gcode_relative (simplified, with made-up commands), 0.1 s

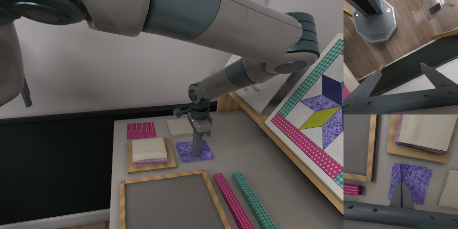R 478 -432 17, 0 0 -100, 94 35 0, 2. L 443 276 194, 0 0 -100, 0 100 0, 128. Base. Camera -222 -438 598, 85 13 -51, 15 -99 1

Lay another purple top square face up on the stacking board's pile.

T1 G91 G1 X-0.3 Y0.9 Z14.4 A0.0 B0.0 C0.0 S5.1
